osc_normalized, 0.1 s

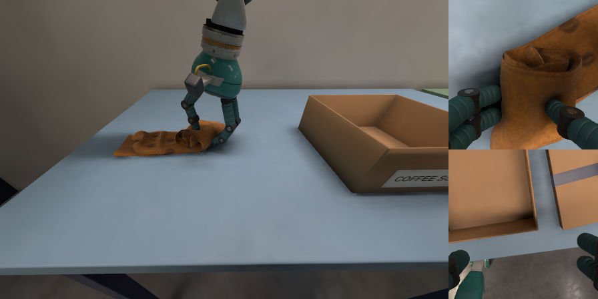R 398 -328 192, -1 0 -100, 7 -100 0, 100, tips 0 -59 146, 12 57 147, -12 58 147. L 464 91 25, 6 22 -97, 27 94 23, 39, tips 0 29 145, 12 -27 146, -12 -28 146. Base. Head 9 37. Camera 190 13 189, 79 12 -61, 15 -99 0

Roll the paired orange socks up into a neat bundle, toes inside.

[0.000, 0.000, 0.000, 0.000, 0.000, 0.000, -0.59, 0.000, 0.000, 0.000, 0.000, 0.000, 0.000, 0.000, 0.000, 0.000, 0.005, 0.014, 0.005, 0.000, 0.000, 0.000, 0.51, 0.000, 0.000, 0.000, 0.000, 0.009, 0.000, 0.000, 0.006, 0.000, 0.000, 0.000, 0.000, 0.000, 0.000]
